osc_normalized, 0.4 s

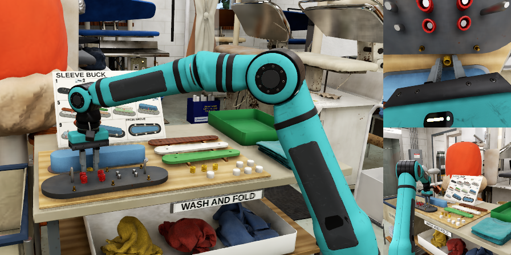R 845 208 28, 0 0 -100, 35 94 0, 26. Base. Camera -37 863 490, 58 -76 -29, -79 -61 4

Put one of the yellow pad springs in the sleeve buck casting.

[-0.001, 0.002, 0.028, -0.003, 0.005, 0.000, 0.83, 0.000, 0.000, 0.000]
